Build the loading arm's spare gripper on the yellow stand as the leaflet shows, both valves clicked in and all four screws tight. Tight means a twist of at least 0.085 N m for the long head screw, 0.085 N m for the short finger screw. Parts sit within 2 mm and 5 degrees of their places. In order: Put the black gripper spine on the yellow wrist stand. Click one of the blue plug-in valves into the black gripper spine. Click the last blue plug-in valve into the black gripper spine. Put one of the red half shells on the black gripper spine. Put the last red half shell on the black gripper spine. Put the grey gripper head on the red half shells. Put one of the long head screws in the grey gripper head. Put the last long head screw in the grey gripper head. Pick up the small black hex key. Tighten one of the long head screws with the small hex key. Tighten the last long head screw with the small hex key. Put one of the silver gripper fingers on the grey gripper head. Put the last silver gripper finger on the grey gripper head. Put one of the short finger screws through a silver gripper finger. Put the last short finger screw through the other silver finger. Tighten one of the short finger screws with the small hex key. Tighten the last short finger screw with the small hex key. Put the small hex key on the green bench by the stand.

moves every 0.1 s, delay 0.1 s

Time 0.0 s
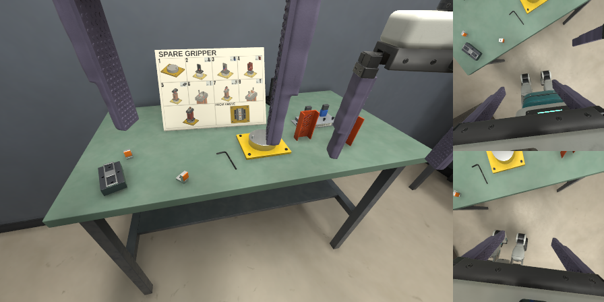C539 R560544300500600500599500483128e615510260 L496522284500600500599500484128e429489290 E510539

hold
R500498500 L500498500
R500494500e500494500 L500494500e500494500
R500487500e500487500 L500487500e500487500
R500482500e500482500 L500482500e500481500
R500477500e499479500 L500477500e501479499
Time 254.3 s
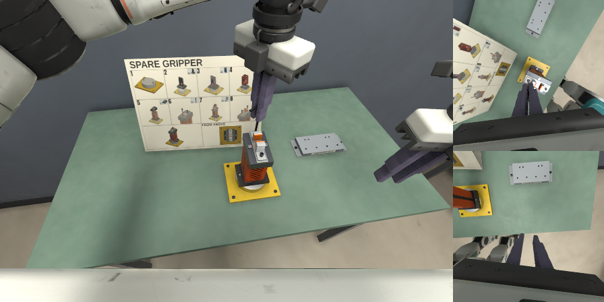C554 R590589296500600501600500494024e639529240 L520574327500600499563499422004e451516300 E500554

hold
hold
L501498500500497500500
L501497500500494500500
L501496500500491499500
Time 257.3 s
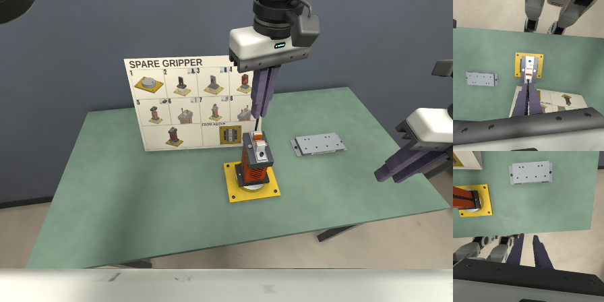C554 R590589296500600501600500494024e639529240 L520572327500600500411500455004e452501295 E500554

L500500500500448500500
L500500500499451500500
L499500500499469500500
L500500500500489500500
hold
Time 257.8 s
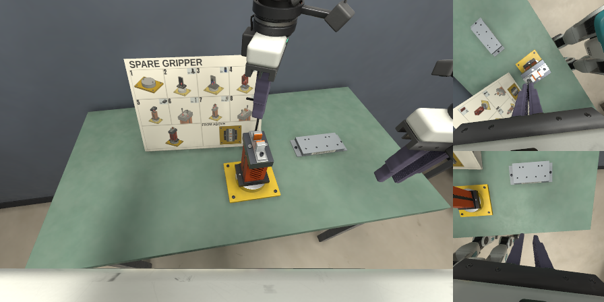C554 R590589296500600501600500494024e639529240 L520572327500600499468499405004e454496293 E500554

hold
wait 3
L500501499
L501503499
L501504500
L500504500500504500500
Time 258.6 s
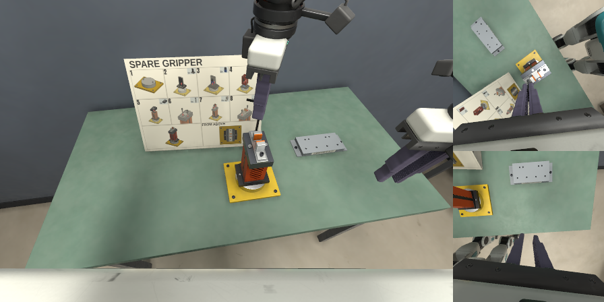C554 R590589296500600501600500494024e639529240 L520573327500600499468500405004e454496293 E500554

L500503500500523500500
L500503501500543500500
L500503501500553500500
L500503501500555500500
L500503501500555500500
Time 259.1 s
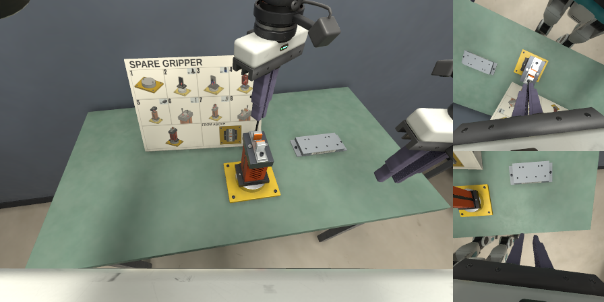C554 R590589296500600501600500494024e639529240 L520574327500600500418500443004e453500294 E500554

L501503501500554500500
L501503501500554500500
L501503500500555499500
L500503500500555499500
L500503501499555500500
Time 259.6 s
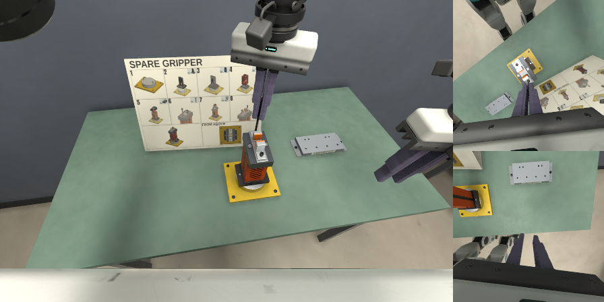C554 R590589296500600501600500494024e639529240 L520574327499600500408499540004e452505296 E500554

L501503501499555500500
L501503500500555500500e499505502
L500503500500555499500
L500503500500555499500
L500503500500555500500
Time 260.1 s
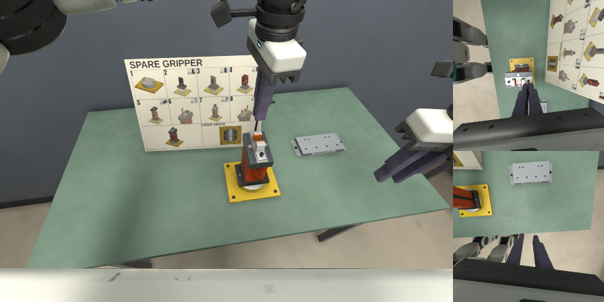C554 R590589296500600501600500494024e639529240 L521574328500600500486500599004e452508298 E500554

L500503500500555500500
L500504500500555500500
L500504500500555500500
L500503501500555501500
L500503501500555500500
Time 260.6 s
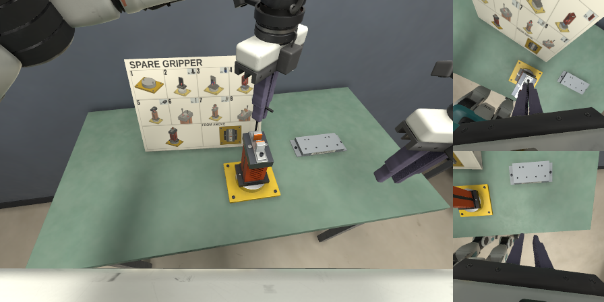C554 R590589296500600501600500494024e639529240 L521574327500600501578499563004e451512299 E500554

L500502501500555500500
L500502501500555500500
L500502501500554500500
L500502501501554500500
L500502501501555499500
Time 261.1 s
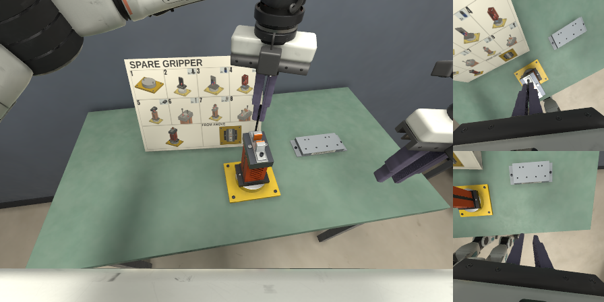C554 R590589296500600501600500494024e639529240 L521574327500600500594500467004e451515299 E500554

L500502501500551499500
L501502501500532500500
L501502501500512500500
hold
hold
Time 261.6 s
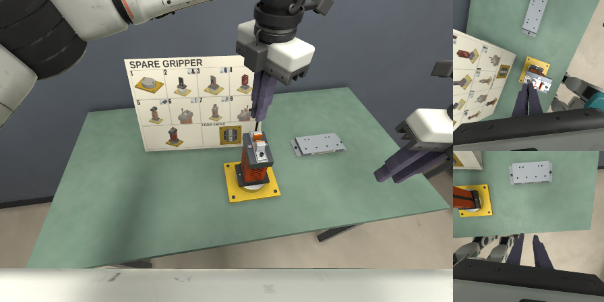C554 R590589296500600501600500494024e639529240 L520574327500600500560500420004e451516300 E500554

L501500501500497499500
L501498501500493499500
L501497501501491499500
L501496500501487500500
L500497499500472500500
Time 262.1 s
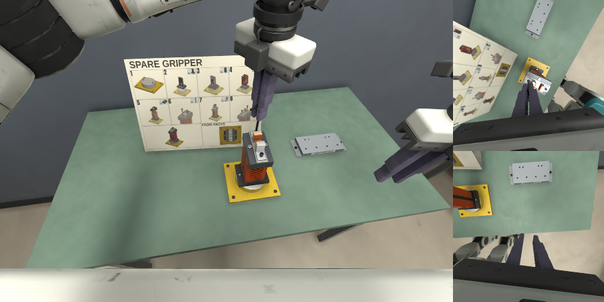C554 R590589296500600501600500494024e639529240 L521573327501600500568500427004e451516300 E500554

L501499499499456500500e501493498
L501500499500449500500
L501500499500448500500
L501500500500447500500
L501500501500447500500
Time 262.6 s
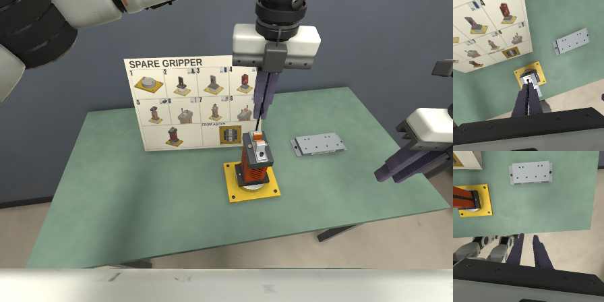C554 R590589296500600501600500494024e639529240 L521573327500600500600500502004e451512299 E500554

L501500501500447500500
L501500501500447499500
L501500501500447499500
L500500501500448500500
L500500501500448500500
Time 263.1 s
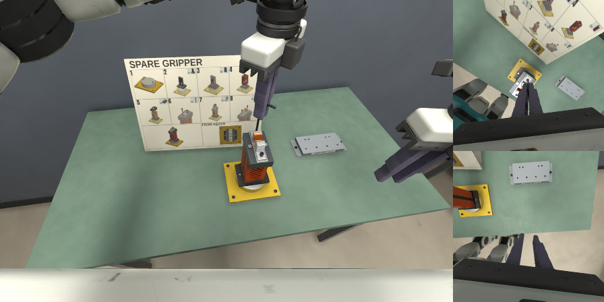C554 R590589296500600501600500494024e639529240 L522573327500600500552500585004e452510298 E500554

L500500501500447500500
L499499501500447500500
L499499501500447500500e501490497
L500500500500447500500
L500500500500447500500
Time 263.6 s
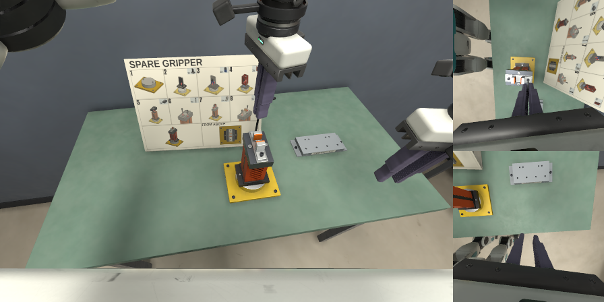C554 R590589296500600501600500494024e639529240 L521573328499600500457500590004e453507297 E500554

L499500500500447500500
L499499501500448500500
L499500501500448500500
L499500500500447500500
L499500500500447500500
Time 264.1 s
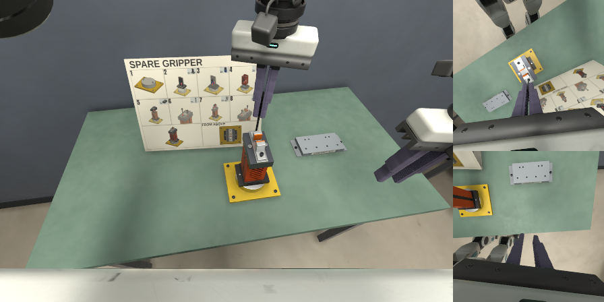C554 R590589296500600501600500494024e639529240 L521573328500600499401500513004e453504296 E500554

L500500499500447500500
L499501499500447501500
L500500499500447500500
L500500499500447500500
L499500499500451500500
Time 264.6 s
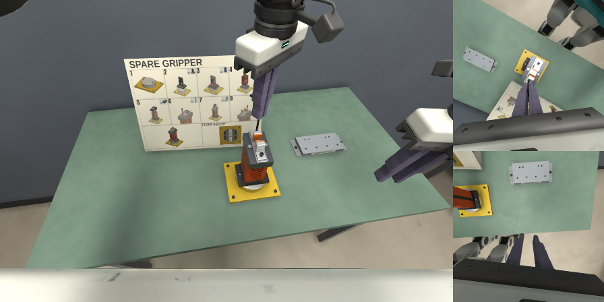C554 R590589296500600501600500494024e639529240 L520573327500600500436500423004e453499294 E500554

L500500499500470500500
L500500500500489500500
hold
L500500500
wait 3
L499501500e501497499
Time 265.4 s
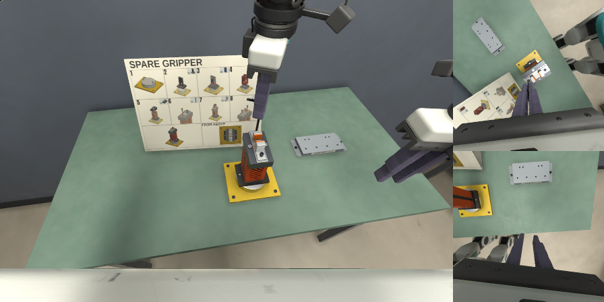C554 R590589296500600501600500494024e639529240 L520573327500600500468500405004e454497293 E500554

L498502500
L498503500
L499503500
L500503501
L500502501500504500500
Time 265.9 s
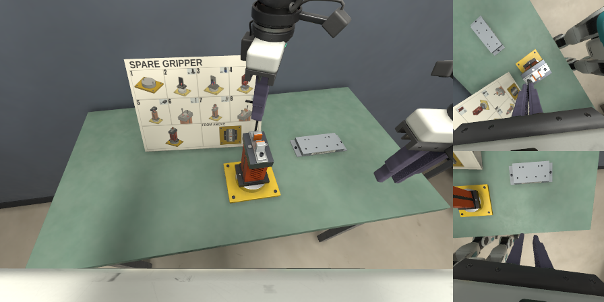C554 R590589296500600501600500494024e639529240 L520574327500600500468500405004e454497293 E500554

L500502501500521500500
L500502501500540500500
L500502502500549500500
L500502502500551500500
L500502501500551500500
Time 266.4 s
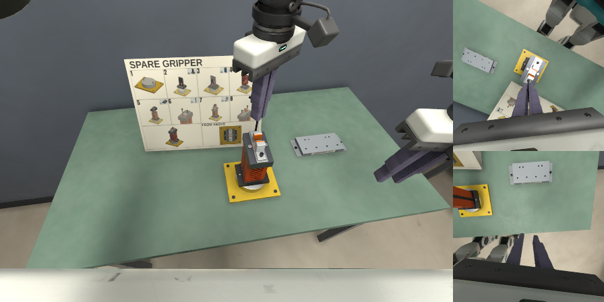C554 R590589296500600501600500494024e639529240 L520574328500600499421499439004e453500295 E500554

L500502501501551500500
L500501501501551500500
L500501501500551500500
L500501501500551500500
L500501500500551500500
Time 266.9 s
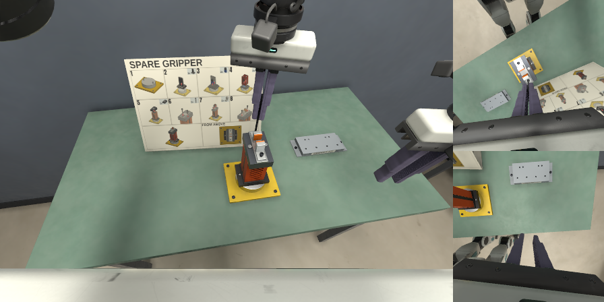C554 R590589296500600501600500494024e639529240 L520574328500600500404500530004e452504296 E500554

L500501500500551500500
L500501500500550500500
L500501500500550500500
L500501500500551500500
L500500500500551500500
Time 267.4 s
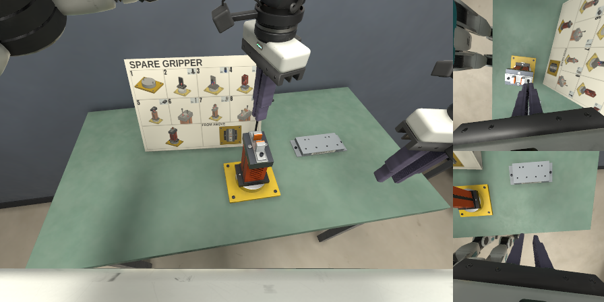C554 R590589296500600501600500494024e639529240 L521574328500600500469500595004e452508298 E500554

L500500500500550500500
L500500500501550500500e499500500
L499500500501550500500
L499500500501550500500
L499500500500550501500
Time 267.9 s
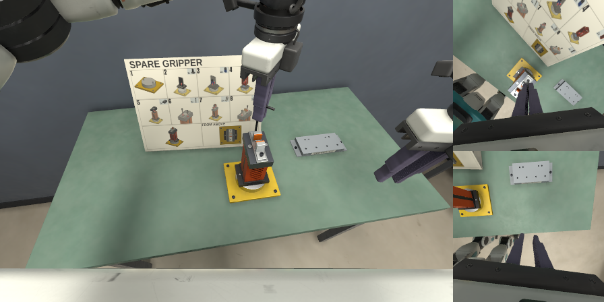C554 R590589296500600501600500494024e639529240 L521574327501600500559499581004e451510298 E500554

L499500500500551501500
L499500500501551500500
L499500500501550500500
L499500501500550500500
L500500501500550501500
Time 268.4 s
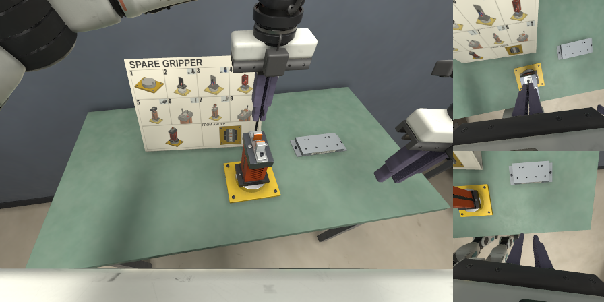C554 R590589296500600501600500494024e639529240 L521574327501600500600499499004e451513299 E500554

L500500501501551500500
L499500501501551500500
L499500501500547500500
L500500501500529500500
L500500500501510500500
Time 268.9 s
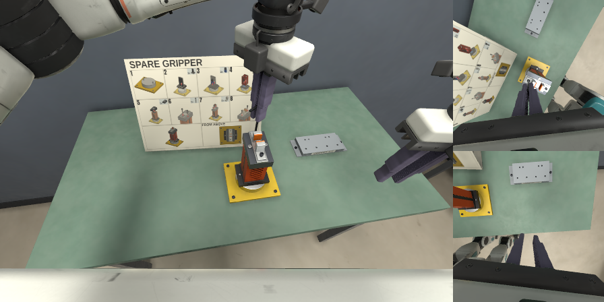C554 R590589296500600501600500494024e639529240 L520574327500600499562499421004e451516300 E500554

hold
hold
L500498501500497500500
L500497500500493500500
L500496500500491500500
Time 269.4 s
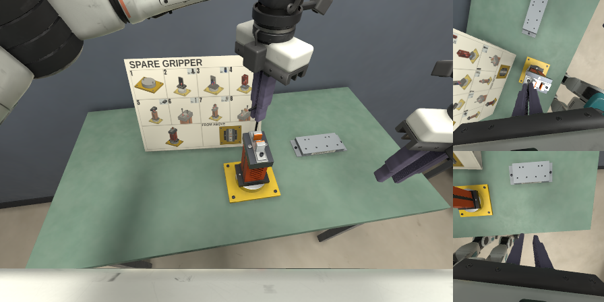C554 R590589296500600501600500494024e639529240 L520574327500600500561500421004e450516300 E500554

L500497499500487500500
L500499499500472500500
L501500499500456500500
L501500500500449500500
L501499500500448500500
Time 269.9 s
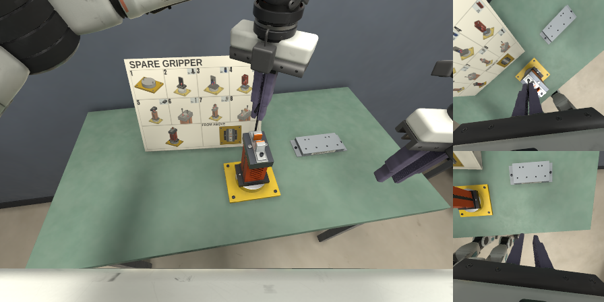C554 R590589296500600501600500494024e639529240 L520573327500600500593500463004e451514299 E500554

L501499500500447499500e501493499
L502500500500447499500
L501501500500448500500
L501501500499448500500
L500500501500447500500
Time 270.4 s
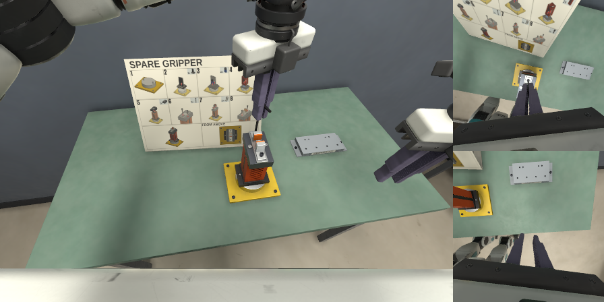C554 R590589296500600501600500494024e639529240 L521573327500600501582500557004e451512299 E500554

L500500501500447500500
L501500500500447500500
L501500501500447500500
L500499501500447500500e500491497
L499499501500447500500
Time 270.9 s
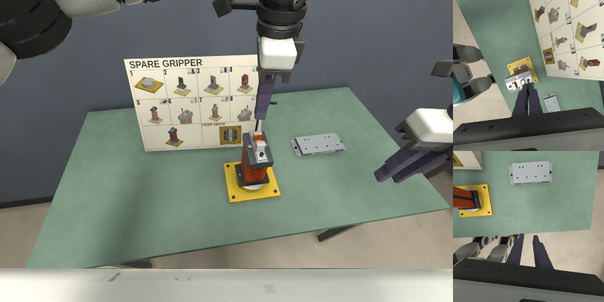C554 R590589296500600501600500494024e639529240 L521573328500600500496500600004e452509298 E500554

L499500501501448500500
L499500501501448500500
L499500500500447500500
L499500500500447500500
L499500500500447500500
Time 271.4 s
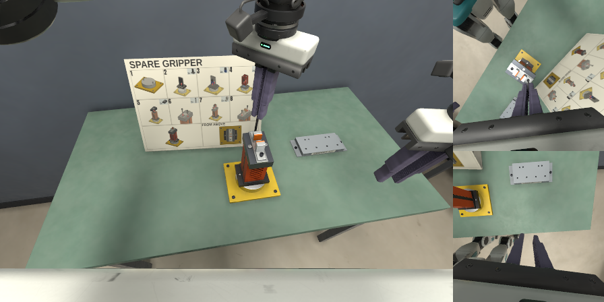C554 R590589296500600501600500494024e639529240 L520573328499600500414500551004e452505297 E500554

L499500500500447500500
L500500500500447500500
L500500500500447500500
L500500500500447500500e503489495
L500500500500448500500
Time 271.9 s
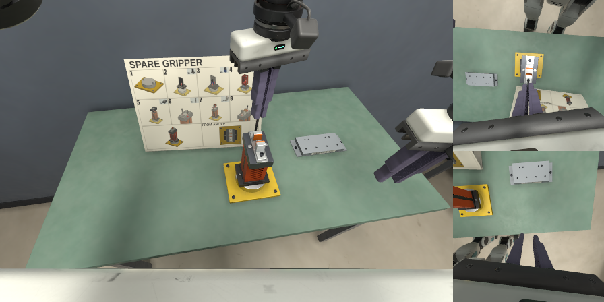C554 R590589296500600501600500494024e639529240 L520573328500600499411500455004e453502295 E500554

L499500500500448500500
L499500499500451500500
L499500499500469500500
L500500500500489500500
hold
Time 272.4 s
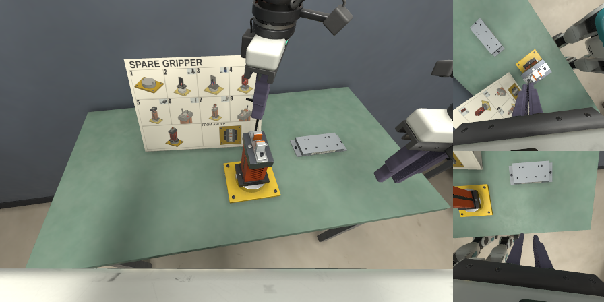C554 R590589296500600501600500494024e639529240 L520573327500600500467500406004e454497293 E500554

hold
hold
L500500500500500500500
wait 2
L500500499
L500502499
L500503500
L499504500500504500500
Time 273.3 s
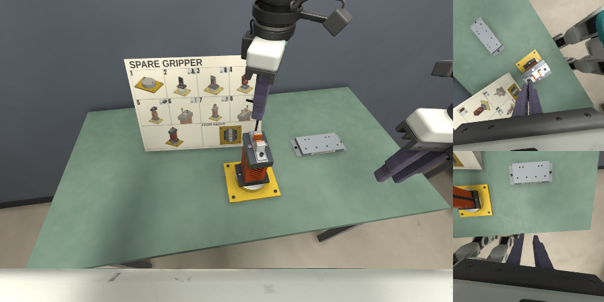C554 R590589296500600501600500494024e639529240 L520574327500600500467500406004e454497293 E500554

L500502500500523500500
L500501501500543500500
L500500501500552500500
L500500501500554500500
L501500501500554500500
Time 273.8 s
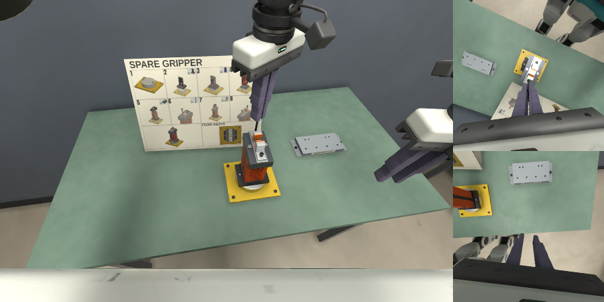C554 R590589296500600501600500494024e639529240 L520575327500600499417500444004e453500295 E500554

L501500500500554500500
L501500500500554500500
L501500499500554500500
L500500499500553499500
L500500499500553499500
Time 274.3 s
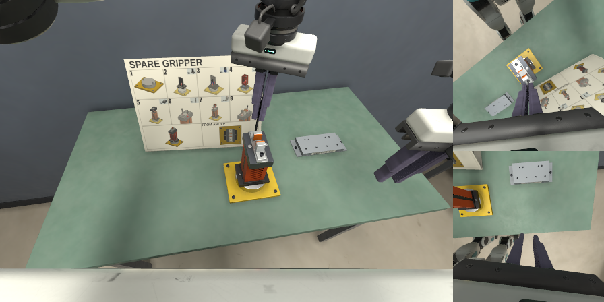C554 R590589296500600501600500494024e639529240 L520575328499600500409499541004e453505296 E500554

L500500499499554500500
L500500499499554501500
L500500498500554501500e501503501
L500500498500554500500
L500500499499554500500
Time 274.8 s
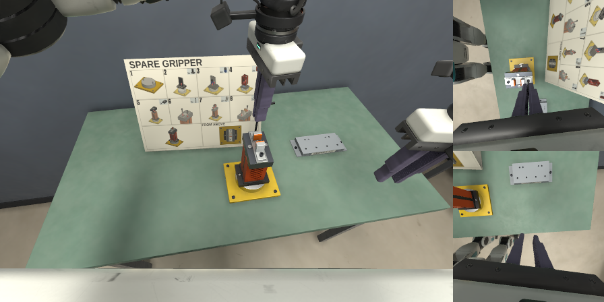C554 R589589296500600501600500494024e639529240 L521575327500600501487499599004e452509298 E500554

L500500499499554500500
L499500499500554500500
L499500499500554500500
L499500499500554500500
L499500498499554501500
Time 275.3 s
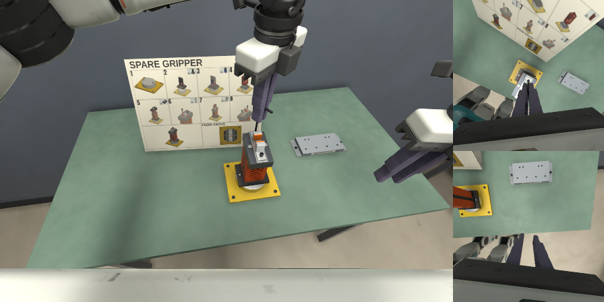C554 R590589296500600501600500494024e639529240 L521575327501600501578499563004e451512299 E500554

L499500499499554501500
L498500499499554500500
L498500499500554500500
L498500499500554500500
L498500499499554501500
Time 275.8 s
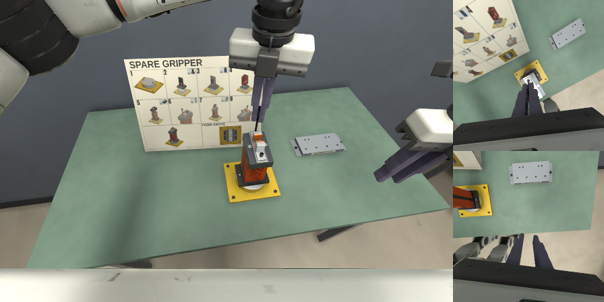C554 R590589296500600501600500494024e639529240 L520575326501600501594499467004e450515299 E500554

L498500500499551501500
L499500499500532501500
L499500499500511501500
hold
hold
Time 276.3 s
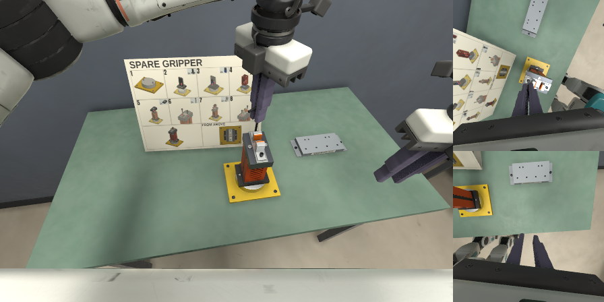C554 R590589296500600501600500494024e639529240 L520575326501600500560500420004e450517300 E500554

L499498500499496501500
L499496500499493501500
L499495499500491500500
L500496499500486500500
L501498500500471500500e500493498
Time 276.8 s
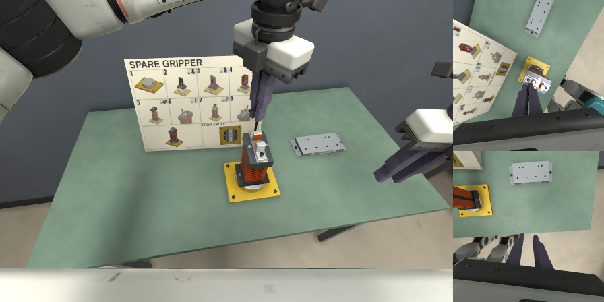C554 R590589296500600501600500494024e639529240 L520574326501600500568499427004e450516300 E500554

L501500501500456500500
L502500500500449500500
L502500499500448500500
L501500500500448500500
L501500500500447500500
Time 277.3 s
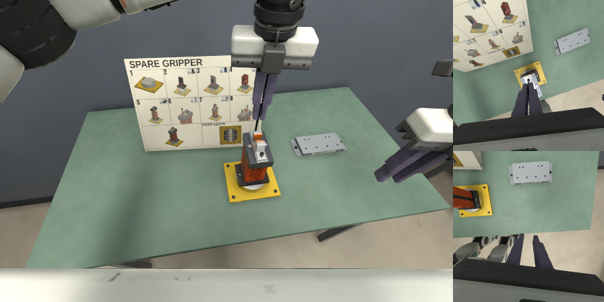C554 R590589296500600501600500494024e639529240 L521573326500600500600500503004e451513299 E500554

L501500501500447500500
L501500501500447500500
L501500500500447500500
L501500500500448500500
L500500501500448500500
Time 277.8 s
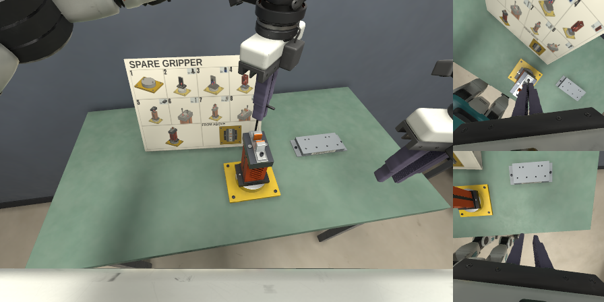C554 R590589296500600501600500494024e639529240 L521573327500600500552500586004e452511298 E500554

L500500502501447500500
L501500502501447500500e501491497
L501500501500447500500
L500499501500447499500
L499500501500447500500
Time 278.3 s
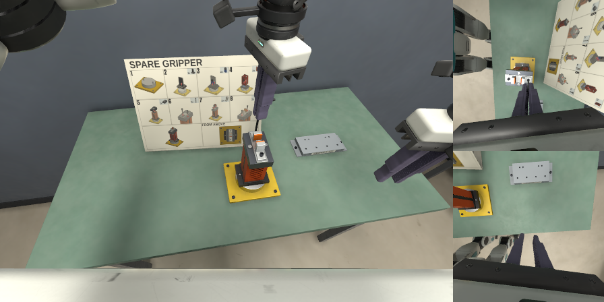C554 R590589296500600501600500494024e639529240 L521573328499600500456500590004e453507297 E500554

L499500501500447500500
L500500501500448500500
L499500500500448500500
L498500500500447500500
L498499500500447500500
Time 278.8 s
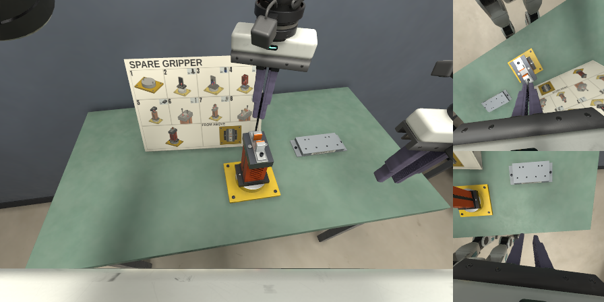C554 R590589296500600501600500494024e639529240 L520573328500600500401500513004e453504296 E500554

L499499500500447500500e502489495
L499500499500447500500
L499499499500447500500
L498499499500447500500
L499500499500451500500
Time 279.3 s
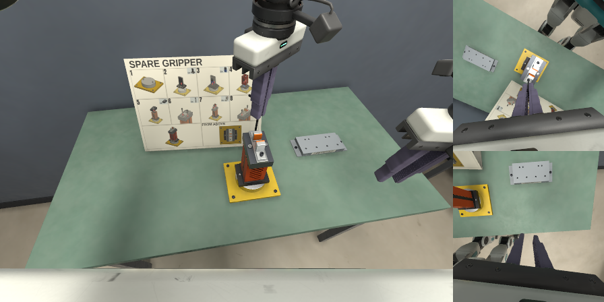C554 R590588296500600501600500494024e639529240 L520573327500600500436500423004e453499294 E500554

L500500499500470500500
L500500499499489500500
hold
hold
L500500500
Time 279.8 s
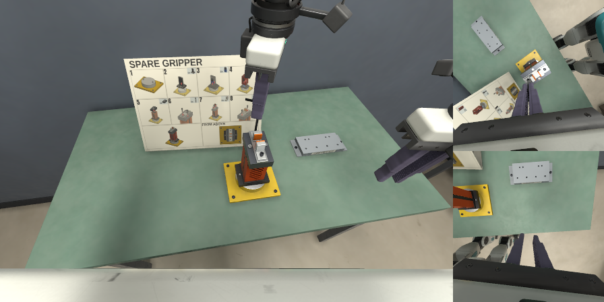C554 R590588296500600501600500494024e639529240 L519573327500600499469499405004e453496293 E500554

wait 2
L500502500
L500504501
L500504501
L501504500500504500500
L501503500501523500500
